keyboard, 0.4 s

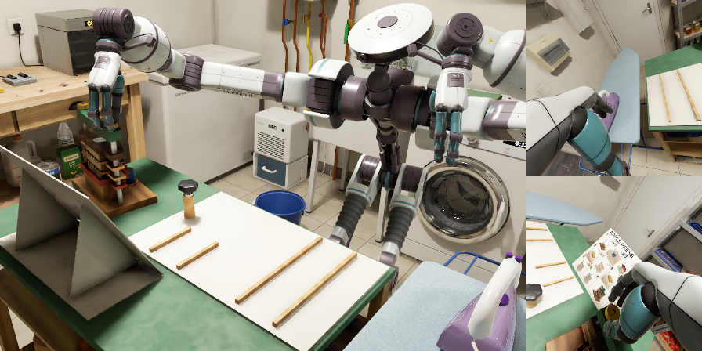R -384 416 1153, -1 100 1, -17 1 -99, 36, tips 21 30 153, 34 87 155, 9 87 154. L 412 397 997, 0 100 0, 18 0 98, 119, tips 21 14 152, 30 -130 154, 6 -130 154. Camera 684, 1 44 90, 100 -3 0

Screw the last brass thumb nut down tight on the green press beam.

R> a2 s1 q33 x13 thumb 0 8 0 index -1 -8 0 middle 0 -6 0
